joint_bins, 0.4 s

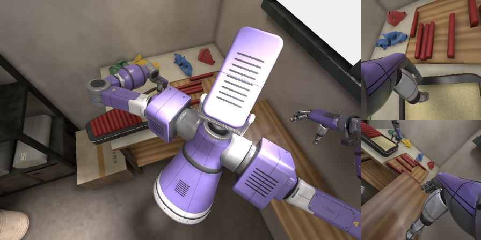R joints 71 93 -17 125 125 -79 -23, 330 -270 372, 0 0 -100, 47 88 0, 96, tips 15 -12 123, 21 106 124, 4 106 125, -13 107 122. L joints 109 114 -104 123 77 -55 13, 276 457 121, -29 0 -96, -96 -2 29, 19, tips 16 -23 125, 15 -70 125, 6 -43 74, -10 -40 66. Torso joints 454. Base. Camera -229 -63 1006, 41 30 -86, 60 -80 0

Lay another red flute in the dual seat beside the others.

123 129 132 128 129 130 127 255 128 128 128 128 128 128 128 128 128 128 128 128 136 83 122 115 85 127 224 49 128 128 128 128 128 128 128 128 128 128 128 128 128 128 128 128
